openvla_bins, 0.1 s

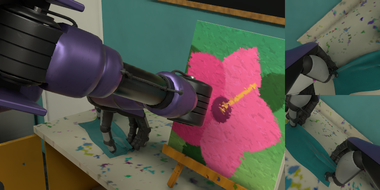R -77 185 1763, 1 93 36, 80 -22 55, 55, tips 27 42 217, 37 124 219, 7 122 219, -22 119 212, -48 123 191. L -166 79 2002, -14 96 23, -79 3 -61, 0, tips 26 -68 218, 37 -91 221, 7 -87 219, -22 -88 213, -48 -91 191. Camera 824, -2 -93 -36

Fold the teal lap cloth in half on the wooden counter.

129 125 127 125 126 134 60 129 137 126 128 123 127 128 125 127 128 128 128 128 128 128 128 128 128 128 128 128 0 128 128 128 128 128 128 128 128 128 128 128 128 128 128 128
